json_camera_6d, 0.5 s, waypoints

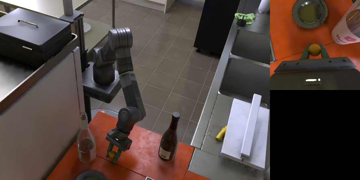R -107 313 1233, -36 90 26, -80 -44 41, 34. Camera 1106, 7 -73 -68
{"arm": {"position": [-0.107, 0.313, 1.233], "rotation": [-0.480, 0.063, -0.875, -0.801, -0.440, 0.407], "gripper": 0.034}}

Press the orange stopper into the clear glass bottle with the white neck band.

{"arm": {"position": [-0.105, 0.280, 1.203], "rotation": [-0.476, 0.066, -0.877, -0.803, -0.438, 0.404], "gripper": 0.025}}
